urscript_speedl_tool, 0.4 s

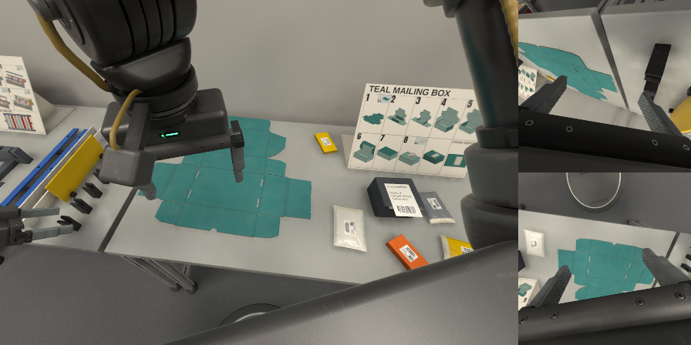R -89 245 177, 0 100 0, -97 0 -24, 110. L -528 533 256, 56 66 49, -79 26 55, 110. Head -14 52. Camera 651, 0 79 61, 100 0 0

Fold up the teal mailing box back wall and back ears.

speedl(in_tool([0.000, 0.000, 0.000, 0.00, 0.00, 0.00]), a=5) # right
rq_move(0) # right
speedl(in_tool([-0.167, 0.029, 0.316, 0.13, 0.01, 1.48]), a=5) # left
rq_move(0) # left
set_head([0.00, 0.00])
